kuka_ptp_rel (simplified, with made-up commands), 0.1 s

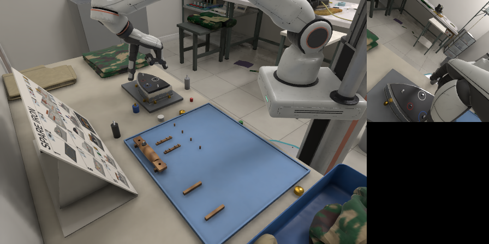R joints -9 51 58 -66 132 101, 661 8 114, -2 1 -100, -76 -65 1, 99, tips 21 -16 175, 21 148 176, 9 62 107, -14 57 94, -30 55 85. Torso joints 466. Base. Camera 439 905 551, 7 -79 -61, -100 -8 -2

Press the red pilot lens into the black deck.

PTP_REL {A1 0.00, A2 -0.05, A3 0.07, A4 0.03, A5 -0.04, A6 0.04}
GRIP(99.7)
SET_base({forward -0.4, left -0.3, turn_left 0.01})
